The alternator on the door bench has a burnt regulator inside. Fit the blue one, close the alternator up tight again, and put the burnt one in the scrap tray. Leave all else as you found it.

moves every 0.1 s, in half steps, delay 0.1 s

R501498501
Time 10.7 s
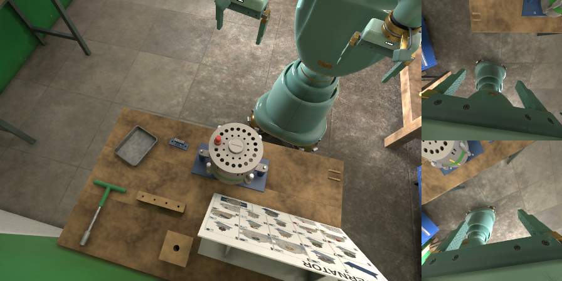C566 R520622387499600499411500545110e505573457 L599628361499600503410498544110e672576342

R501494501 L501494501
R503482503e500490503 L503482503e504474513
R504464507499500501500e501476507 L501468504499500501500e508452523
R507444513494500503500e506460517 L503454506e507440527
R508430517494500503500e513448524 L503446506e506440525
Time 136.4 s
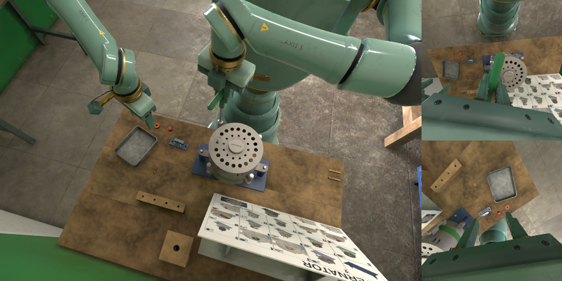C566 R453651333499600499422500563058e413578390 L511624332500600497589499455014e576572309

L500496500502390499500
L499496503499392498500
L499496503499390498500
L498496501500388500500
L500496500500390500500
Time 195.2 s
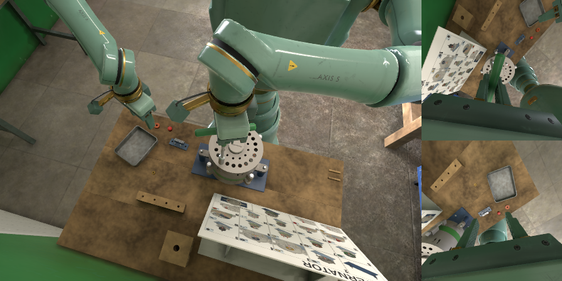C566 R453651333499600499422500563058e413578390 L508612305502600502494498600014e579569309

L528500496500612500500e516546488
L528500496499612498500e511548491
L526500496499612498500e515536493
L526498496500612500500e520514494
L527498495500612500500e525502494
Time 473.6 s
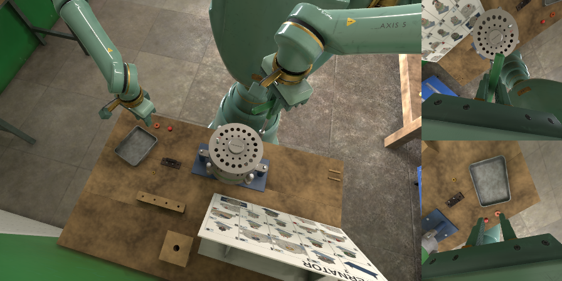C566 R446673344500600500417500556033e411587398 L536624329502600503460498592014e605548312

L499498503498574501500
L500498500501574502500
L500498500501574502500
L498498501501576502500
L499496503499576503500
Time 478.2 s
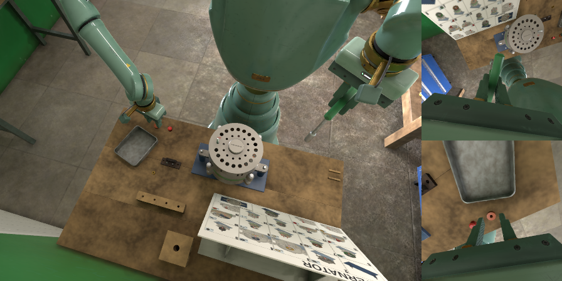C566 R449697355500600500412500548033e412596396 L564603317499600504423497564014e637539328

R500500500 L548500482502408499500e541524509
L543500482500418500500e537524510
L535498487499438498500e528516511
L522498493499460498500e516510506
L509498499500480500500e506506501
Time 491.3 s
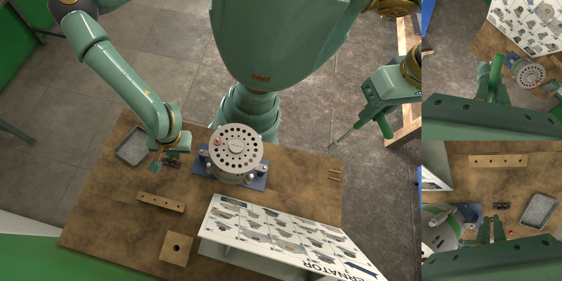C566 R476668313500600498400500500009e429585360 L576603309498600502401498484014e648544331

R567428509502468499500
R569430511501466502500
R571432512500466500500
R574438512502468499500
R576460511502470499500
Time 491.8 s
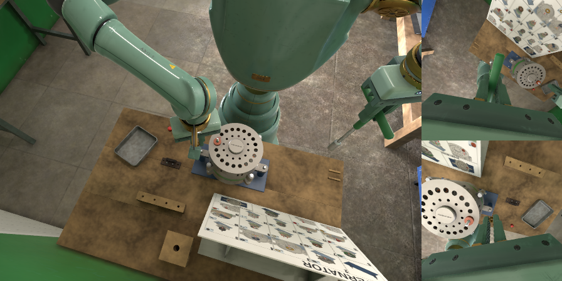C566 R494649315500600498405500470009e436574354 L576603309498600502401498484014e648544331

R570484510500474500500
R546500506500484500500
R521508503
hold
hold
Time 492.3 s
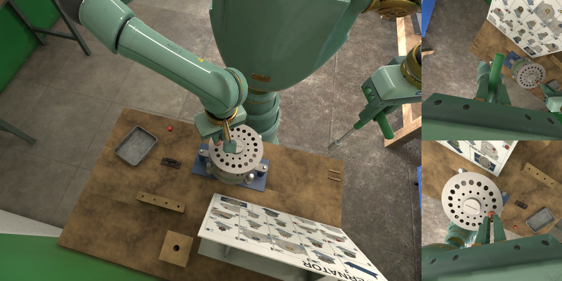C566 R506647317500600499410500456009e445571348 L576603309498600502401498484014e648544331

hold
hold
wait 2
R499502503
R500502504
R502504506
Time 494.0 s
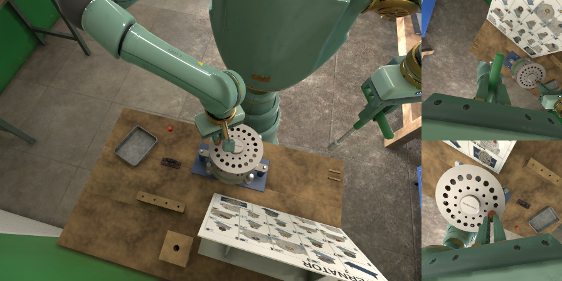C566 R506652320500600499410500456009e444574348 L576603309498600502401498484014e648544331

R500508500
R500506500
R500504500
hold
hold
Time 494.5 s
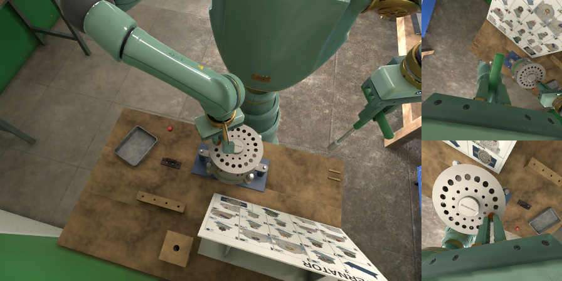C566 R506654319500600499410500456009e444575348 L576603309498600502401498484014e648544331

hold
hold
R500500500499544498500
R500500500499590498500
R503500501500610500500
R503500501502610499500
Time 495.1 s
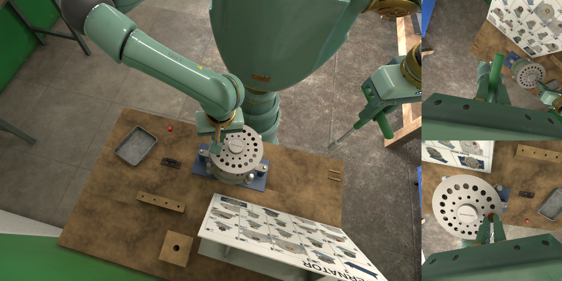C566 R506654319500600499400500495009e444577348 L576603309498600502401498484014e648544331

R503500501499612498500e489532505
R501500502499612498500
R500500500499612498500
R500500500502614499500
R500500500500612500500
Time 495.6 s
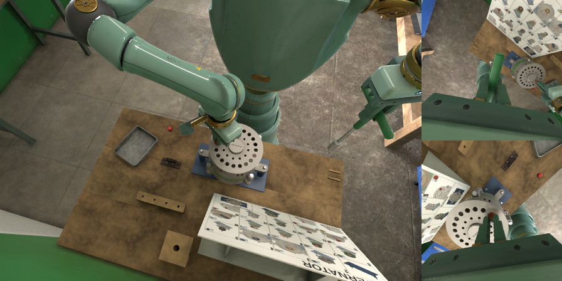C566 R507654319500600499443500582009e442584349 L576603309498600502401498484014e648544331

R500500500500612500500
R501500497500612500500
R501500497500612500500
R500500500499612498500
R498500501499614498500e497536507
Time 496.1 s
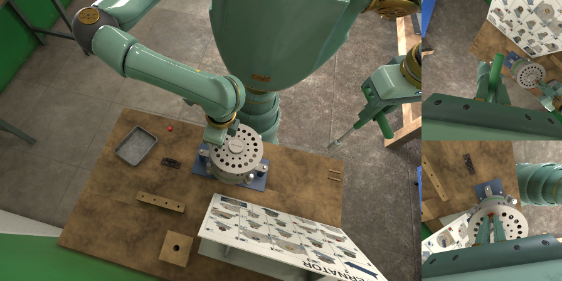C566 R507654317499600501540500592009e442590349 L576603309498600502401498484014e648544331

R498500501500612500500
R500500500500612500500
R500500500500612500500
R500500500500612500500
R501500502502612499500e504538507
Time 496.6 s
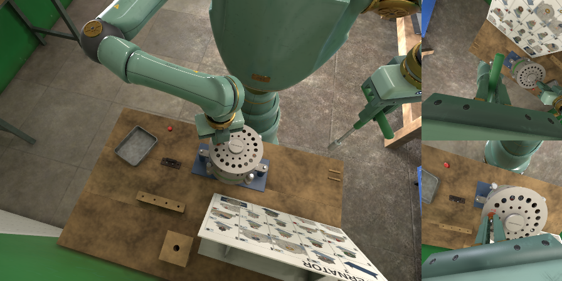C566 R506654317500600501599500514009e441598351 L576603309498600502401498484014e648544331

R501500502502612499500
R499500503500612500500
R499500503500612500500e503522505
R499500503500612500500e502510503
R499500503502612499500e503504501
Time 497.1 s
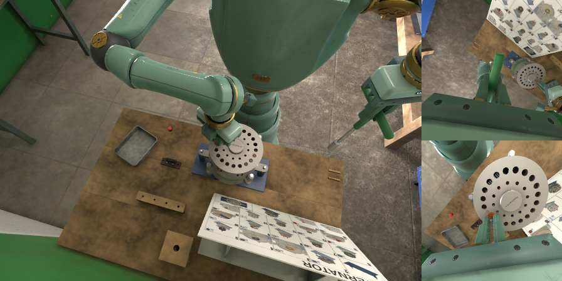C566 R505654318501600500564499424009e442607352 L576603309498600502401498484014e648544331

R501500502502612499500e503504501
R501500502500612500500e502502499
R501500502500612500500
R501500502502604499500
R501500502502568499500
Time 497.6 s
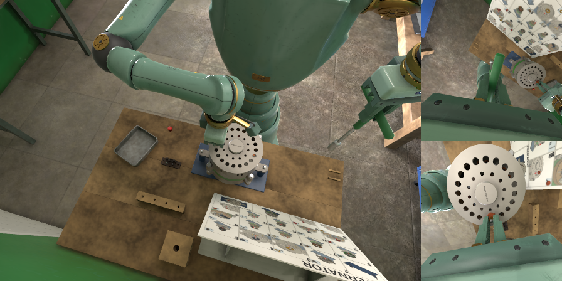C566 R505654319501600499469500405009e442608353 L576603309498600502401498484014e648544331

R501500502500528500514
R500500500500506500509
hold
hold
hold
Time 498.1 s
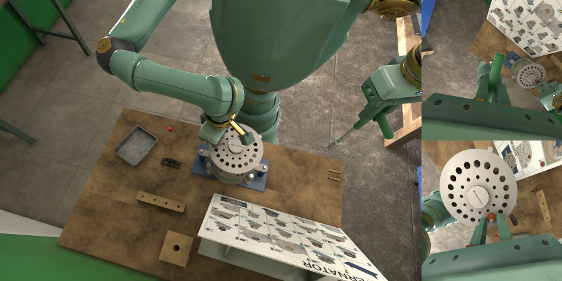C566 R505654319501600500450500413023e443611353 L576603309498600502401498484014e648544331

hold
R499500503500492500500
R501500502500454500500
R502500499498414501500
R502498499498392501500
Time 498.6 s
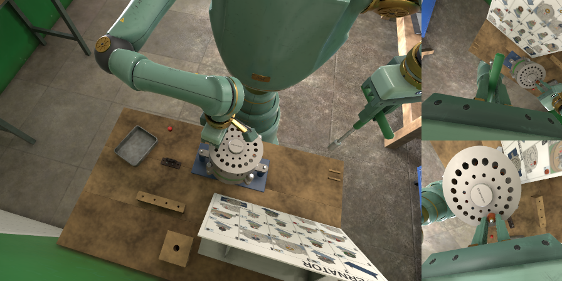C566 R505654319501600500470500405018e443610353 L576603309498600502401498484014e648544331

R500498500500388500500
R499498503500390500500
R499498503500390500500
R501498502500388500500
R501498502500388500500
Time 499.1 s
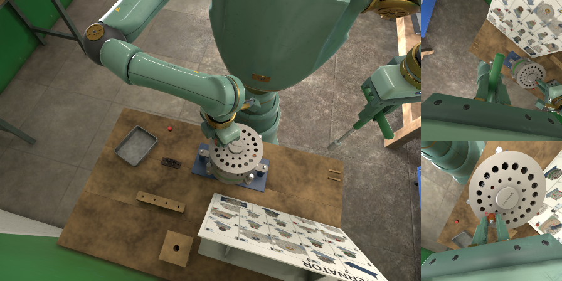C566 R505654318501600500564500423018e441601351 L576603309498600502401498484014e648544331

R501498502500388500500
R499498503500390500500
R498498501500388500500
R500498500500390500500
R500498500500390500500
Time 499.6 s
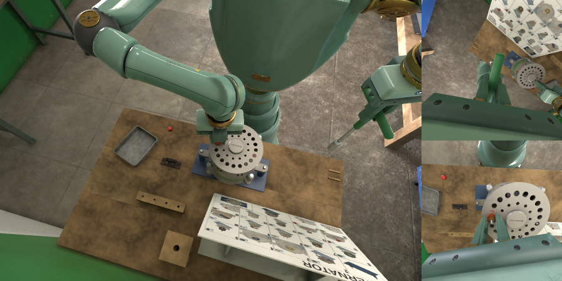C566 R506654317500600501599500514018e441592350 L576603309498600502401498484014e648544331

R501498502500390500500
R501498502502388499500
R500498500502390499500
R497500499499390498500
R498500501499388498500
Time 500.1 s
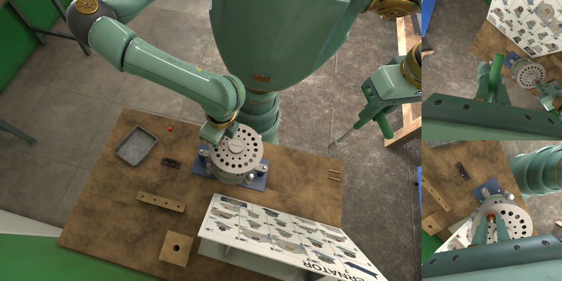C566 R507654318499600501543499590018e442584348 L576603309498600502401498484014e648544331

R499498503500388500500
R501498502500388500500
R501500502500390500500
R500500500500388500500
R500498500500388500500
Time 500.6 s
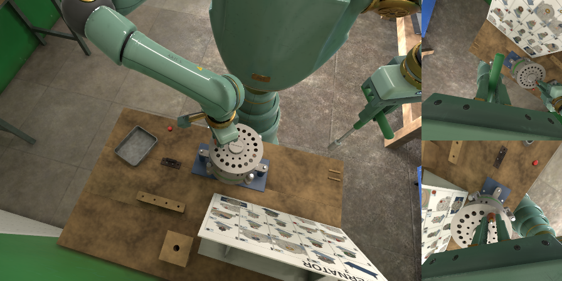C566 R507654319500600500446500584018e443578348 L576603309498600502401498484014e648544331

R500498500500390500500
R498500501500404500500
R501500502500420500500
R501500502500440500500
R500498500500458500500
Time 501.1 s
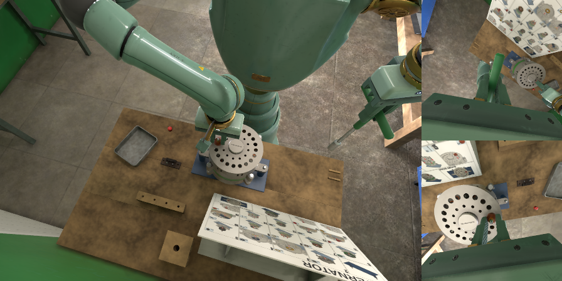C566 R506654319500600499401500514018e445573347 L576603309498600502401498484014e648544331

R498498501500478500500
R499500503500492500500
hold
hold
R500498500
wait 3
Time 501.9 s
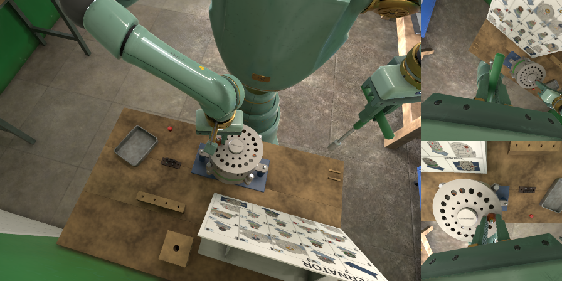C566 R506654319500600499400500500018e446572347 L576603309498600502401498484014e648544331

R500498500500500500482
hold
hold
R501498502
R501498502498508501500
R501498502498544501500
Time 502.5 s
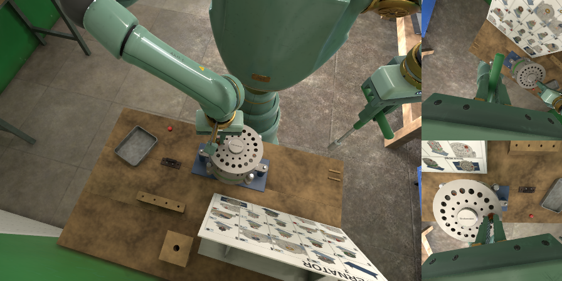C566 R506654319500600500400500500009e446572347 L576603309498600502401498484014e648544331

R500498500500586500500
R500500500499608498500
R500500500500610500500
R501500502500612500500
R501498502500612500500
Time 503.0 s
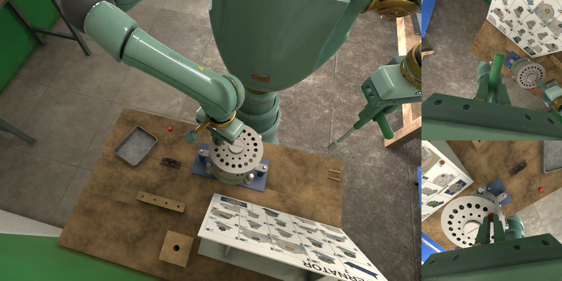C566 R507654319499600499424500565009e445575348 L576603309498600502401498484014e648544331

R500498500500610500500e490528504
R500500500500610500500
R501498502500612500500
R501498502500612500500
R501498502500610500500
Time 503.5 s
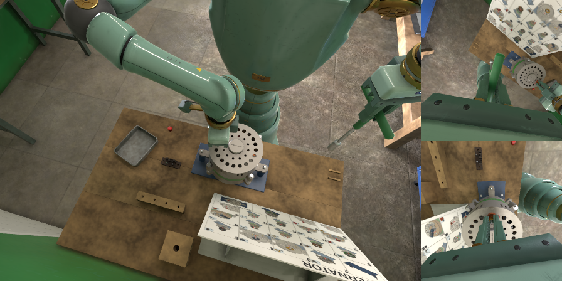C566 R507654318500600501514500599009e443582348 L576603309498600502401498484014e648544331

R501498502500612500500
R501498502500612500500
R501498502500612500500
R500498500500612500500
R498498501500612500500
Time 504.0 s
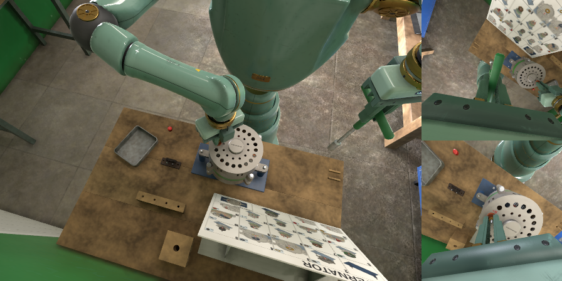C566 R506654317500600501591500541009e442589349 L576603309498600502401498484014e648544331

R498498501500612500500
R501498502500612500500
R501498502500610500500
R501498502500612500500
R501498502500610500500
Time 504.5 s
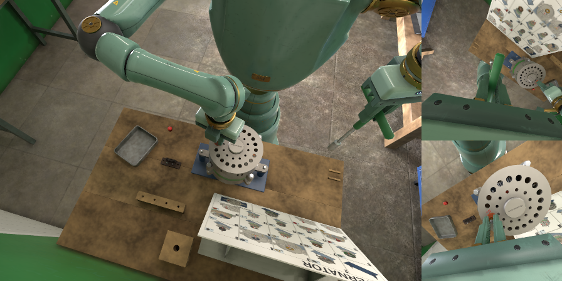C566 R505654318501600501583500445009e441596350 L576603309498600502401498484014e648544331

R501498502500610500500
R501498502500612500500e504540507
R501498502500612500500
R501498502500612500500
R500498500498602501500
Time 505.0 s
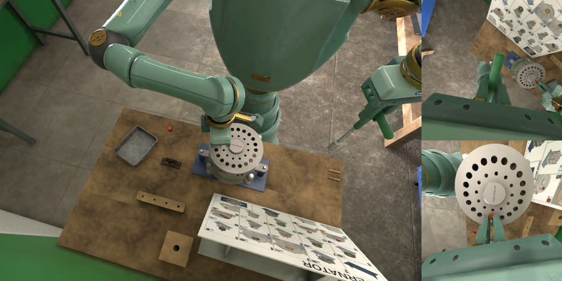C566 R505654319501600500497500400009e442606352 L576604309498600502401498484014e648544331

R500498500499566498500
R501498502499526498514
R501498502500504500509
hold
hold
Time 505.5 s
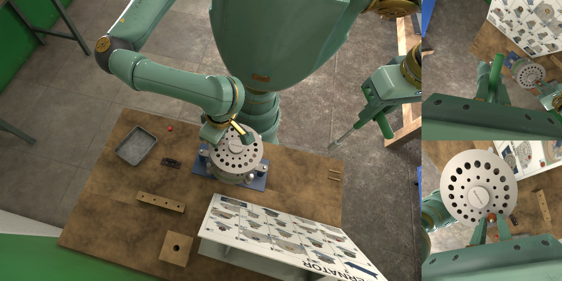C566 R505654319501600499450500414018e443610353 L576603309498600502401498484014e648544331

R498500501500492500500
R498500501500454500500
R501498502500414500500
R501498502500392500500
R500500500500390500500
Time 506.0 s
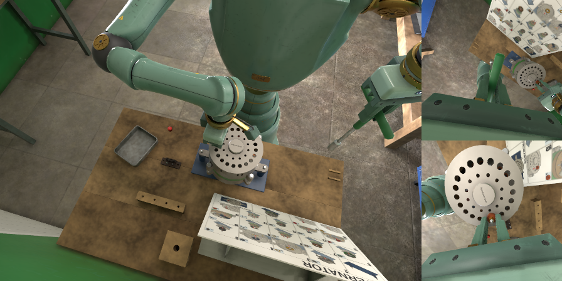C566 R505654319501600500479500402018e443607352 L576603309498600502401498484014e648544331

R500500500499388498500
R500498500499388498500
R498496501500390500500
R498498501500390500500
R501498502500388500500
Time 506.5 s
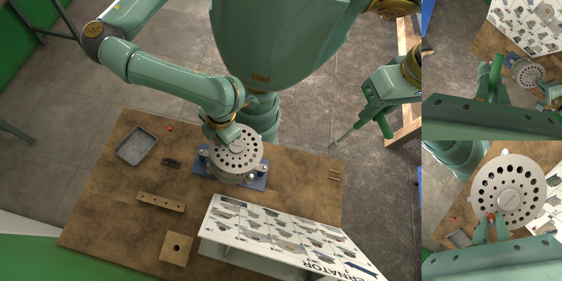C566 R505654318501600501571500430018e441598350 L576603309498600502401498484014e648544331

R501500502500390500500
R501498502500390500500
R501498502500388500500
R500498500499390498500
R500500500500388500500
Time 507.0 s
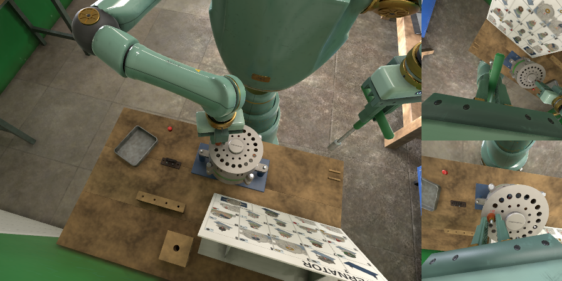C566 R506654317500600501597500523018e442589349 L576603309498600502401498484014e648544331

R500498500500390500500
R501498502500388500500
R499498503500390500500
R498498501500388500500
R500500500500390500500
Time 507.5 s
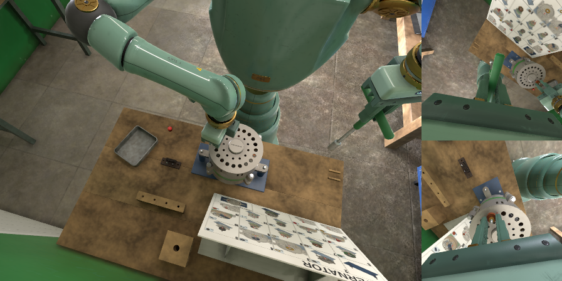C566 R507654318499600500533500595018e443582348 L576603309498600502401498484014e648544331

R500500500500390500500
R501498502500390500500
R501498502500388500500
R500498500500390500500
R500500500500392500500
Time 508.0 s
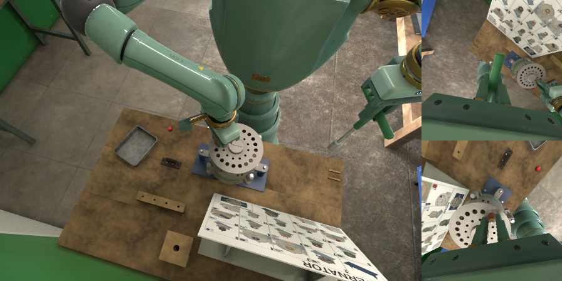C566 R507654319499600499437500578018e444576348 L576603309498600502401498484014e648544331

R500500500500404500500
R500500500500418500500
R500498500500440500500
R499498503501458502500
R499498503500478500500
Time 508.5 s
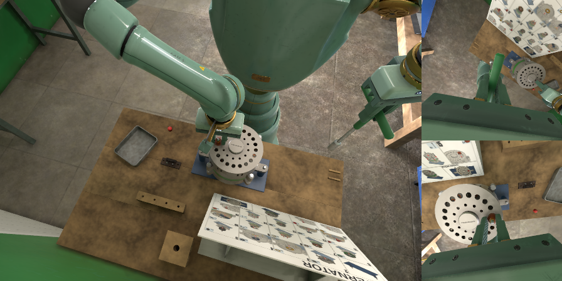C566 R506654319500600499400500510018e446572347 L576603309498600502401498484014e648544331

R500498500500492500500
hold
hold
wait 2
R499500503500500500482
hold
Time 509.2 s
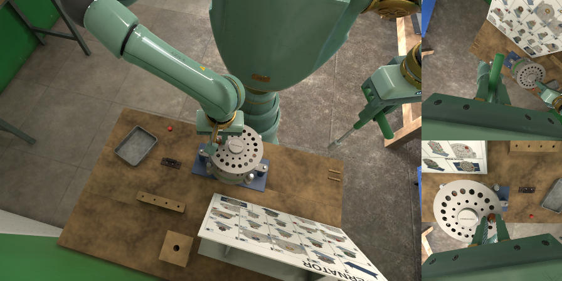C566 R506654319500600499400500500018e446571347 L576603309498600502401498484014e648544331

hold
hold
R501498502500508500500
R501498502500544500500
R501498502500586500500e489524502
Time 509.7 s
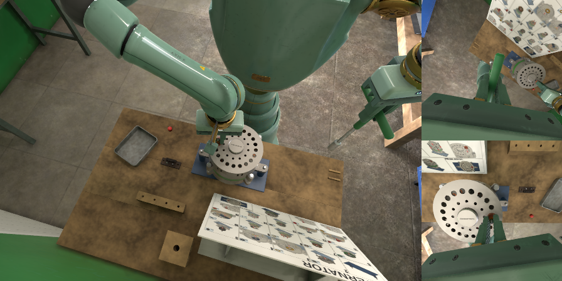C566 R506654319500600499400500502009e446572347 L576603309498600502401498484014e648544331

R500500500500608500500
R499500503499610498500
R499500503500610500500
R501500502500610500500
R501500502500612500500
